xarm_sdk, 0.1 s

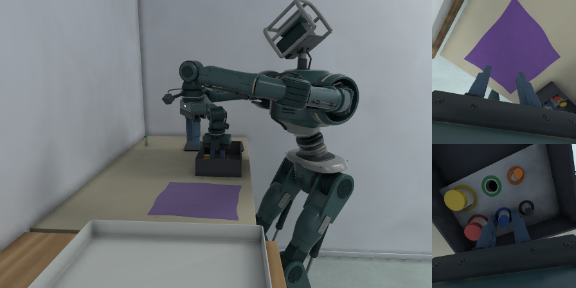R 361 -92 872, -9 -12 -99, -80 61 0, 27. L 560 159 1045, 0 0 -100, 0 -100 0, 45. Base. Camera 895 1083 1284, -39 -88 -25, -91 41 0
right.set_servo_cartesian([361.1, -91.7, 872.3, -180.0, -8.6, -127.3])
right.set_gripper_position(207)
left.set_servo_cartesian([560.3, 158.8, 1045.0, 179.9, -0.1, 0.0])
left.set_gripper_position(352)
base.move(0.0, 0.0, 0.0)

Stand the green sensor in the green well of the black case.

right.set_servo_cartesian([360.5, -91.8, 874.3, -180.0, -8.7, -127.2])
right.set_gripper_position(246)
left.set_servo_cartesian([560.3, 158.7, 1045.0, 180.0, 0.0, 0.0])
base.move(0.2, 0.0, 0.0)
